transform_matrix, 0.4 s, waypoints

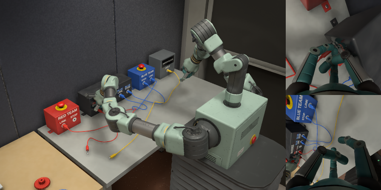R 503 -335 171, 50 0 -87, -87 0 -50, 33, tips 0 28 102, 20 11 146, -19 12 147. L 750 114 56, 51 1 -86, 86 1 51, 7, tips 0 -23 93, 7 -1 145, -3 3 142. Base. Camera -411 988 1027, 58 -62 -53, -73 -68 1
right matrix: -0.001 -0.865 0.502 0.503 -1.000 -0.001 -0.003 -0.335 0.003 -0.502 -0.865 0.171; gripper: 0.033; thumb: 0.000 0.028 0.102; index: 0.020 0.011 0.146; middle: -0.019 0.012 0.147
left matrix: -0.015 0.861 0.508 0.750 1.000 0.012 0.009 0.114 0.002 0.508 -0.861 0.056; gripper: 0.007; thumb: 0.000 -0.023 0.093; index: 0.007 -0.001 0.145; middle: -0.003 0.003 0.142
base: 0.000 0.000 0.000

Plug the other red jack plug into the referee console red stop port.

right matrix: -0.001 -0.866 0.501 0.504 -1.000 0.000 -0.002 -0.335 0.002 -0.501 -0.866 0.170; index: 0.019 0.011 0.145; middle: -0.019 0.012 0.146
left matrix: -0.007 0.864 0.503 0.738 1.000 0.002 0.010 0.115 0.008 0.503 -0.864 0.056; gripper: 0.005; thumb: 0.000 -0.027 0.101; index: -0.002 0.000 0.140; middle: 0.002 0.001 0.139
